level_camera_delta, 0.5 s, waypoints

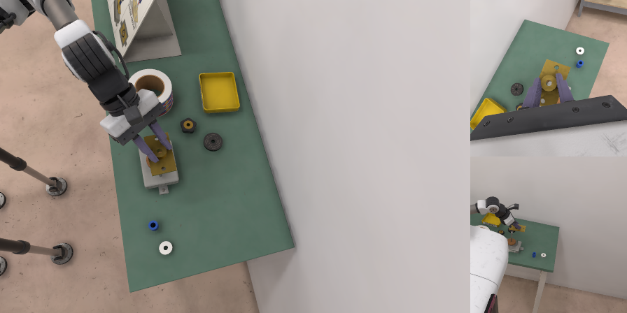R -75 616 242, 48 77 -41, -65 0 -76, 30. Camera 805, 14 92 35, 99 -15 0

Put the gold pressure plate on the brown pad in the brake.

R480520528500501500488
